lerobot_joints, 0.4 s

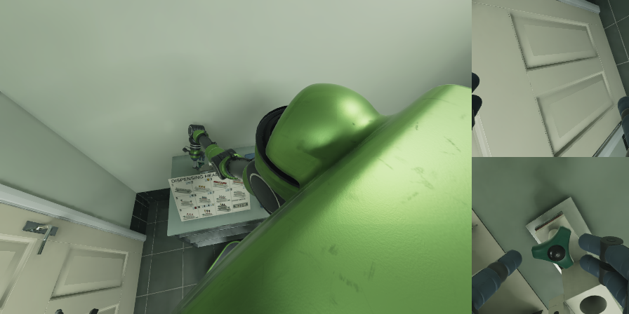R joints 19 36 44 29 -108 48, 600 -346 137, 0 0 -100, 42 -91 0, 54, tips 0 -36 145, 12 35 146, -12 36 147. L joints 36 -13 113 2 -96 -20, 427 422 184, 68 18 -71, -68 -18 -71, 126, tips 0 75 145, 12 -74 147, -12 -74 147. Torso joints 819. Base. Head -52 55. Camera 79 -57 994, 35 -45 -82, -79 -61 0
{"right_j1.pos": 19.2, "right_j2.pos": 35.5, "right_j3.pos": 44.5, "right_j4.pos": 29.2, "right_j5.pos": -107.8, "right_j6.pos": 47.9, "right_grip.pos": 43, "right_thumb_x.pos": 0.0, "right_thumb_y.pos": -36.3, "right_thumb_z.pos": 145.4, "right_index_x.pos": 11.5, "right_index_y.pos": 34.6, "right_index_z.pos": 146.1, "right_middle_x.pos": -11.5, "right_middle_y.pos": 35.8, "right_middle_z.pos": 147.1, "left_j1.pos": 35.8, "left_j2.pos": -13.0, "left_j3.pos": 113.5, "left_j4.pos": 1.9, "left_j5.pos": -95.6, "left_j6.pos": -20.5, "left_grip.pos": 100, "left_thumb_x.pos": 0.0, "left_thumb_y.pos": 75.2, "left_thumb_z.pos": 145.4, "left_index_x.pos": 11.5, "left_index_y.pos": -74.1, "left_index_z.pos": 146.5, "left_middle_x.pos": -11.5, "left_middle_y.pos": -74.1, "left_middle_z.pos": 146.5, "t1.pos": 819.1, "forward.pos": 0.0, "left.pos": 0.0, "turn_left.pos": 0.0, "pan.pos": -52.1, "tilt.pos": 54.9}

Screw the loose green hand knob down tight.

{"right_j1.pos": 19.2, "right_j2.pos": 36.9, "right_j3.pos": 39.5, "right_j4.pos": 28.2, "right_j5.pos": -105.2, "right_j6.pos": 45.1, "right_grip.pos": 43, "right_thumb_x.pos": 0.0, "right_thumb_y.pos": -36.8, "right_thumb_z.pos": 145.0, "right_index_x.pos": 11.5, "right_index_y.pos": 34.9, "right_index_z.pos": 146.1, "right_middle_x.pos": -11.5, "right_middle_y.pos": 35.7, "right_middle_z.pos": 147.1, "left_j1.pos": 35.8, "left_j2.pos": -13.0, "left_j3.pos": 113.5, "left_j4.pos": 1.9, "left_j5.pos": -95.6, "left_j6.pos": -20.5, "left_grip.pos": 100, "left_thumb_x.pos": 0.0, "left_thumb_y.pos": 75.2, "left_thumb_z.pos": 145.4, "left_index_x.pos": 11.5, "left_index_y.pos": -74.1, "left_index_z.pos": 146.5, "left_middle_x.pos": -11.5, "left_middle_y.pos": -74.1, "left_middle_z.pos": 146.5, "t1.pos": 819.1, "forward.pos": 0.0, "left.pos": 0.0, "turn_left.pos": 0.0, "pan.pos": -52.0, "tilt.pos": 55.0}
